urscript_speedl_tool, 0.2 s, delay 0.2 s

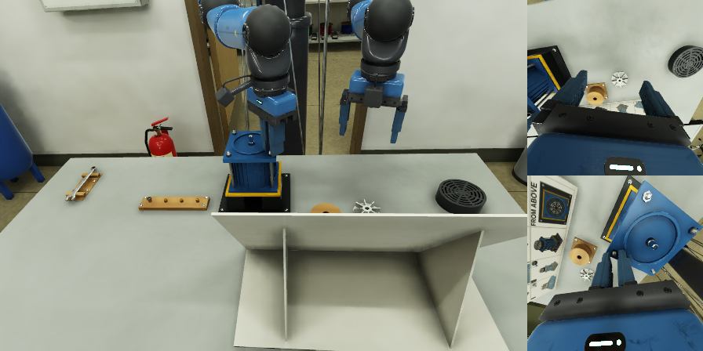R -2 355 535, 0 100 0, -57 0 82, 15. L 202 356 573, 0 100 0, 92 0 -38, 94. Camera 525, -4 63 78, 100 6 0

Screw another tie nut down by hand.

speedl(in_tool([0.000, 0.003, 0.006, 0.00, 0.00, 0.00]), a=5) # right
rq_move(215) # right
speedl(in_tool([0.000, 0.000, 0.000, 0.00, 0.00, 0.00]), a=5) # left
rq_move(0) # left
